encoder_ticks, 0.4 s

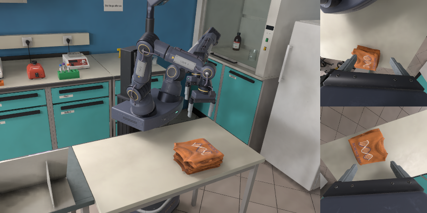R joints -3 22 8 89 -26 77 -123, 468 -225 292, -3 -6 -100, -62 -78 6, 100. L joints 0 32 59 109 -43 63 50, 342 -44 286, 12 -22 -97, 47 87 -14, 100. Torso joints 575. Base. Camera 963 -1355 898, -49 76 -43, 82 57 6
2017,2300,2135,3063,1750,2919,647,100,2052,2418,2723,3291,1562,2765,2618,100,575,0,0,2048

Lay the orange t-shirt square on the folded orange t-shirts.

done
